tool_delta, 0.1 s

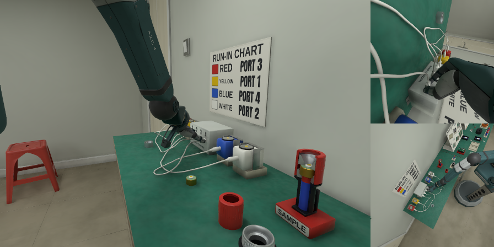R 49 203 694, 76 58 29, -39 6 92, 5, tips 16 33 124, 16 59 126, 7 46 61. Base. Camera 1060, 0 21 98, 100 1 0

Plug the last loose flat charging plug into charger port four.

R500499501500500500501t500499500i500502500m500499502 B500500500
